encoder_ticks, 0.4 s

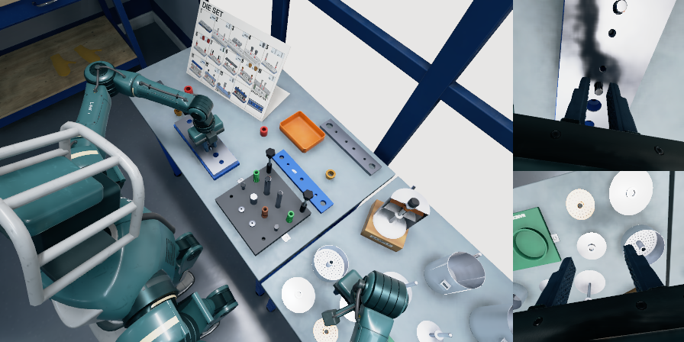R joints 114 75 -94 103 -79 107 -150, 401 -398 1056, 0 0 -100, 0 100 0, 62. L joints 97 59 -103 114 90 -82 -36, 414 256 899, 0 0 -100, 100 -1 0, 23. Torso joints 357. Base. Camera 191 -316 1808, 29 38 -88, 80 -60 1
3346,2899,977,3221,1145,3265,338,62,3149,2723,876,3346,3073,1115,1636,23,357,0,0,2048

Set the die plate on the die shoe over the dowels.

3346,2899,977,3222,1145,3265,338,62,3176,2747,897,3346,3101,1077,1611,68,357,0,0,2048
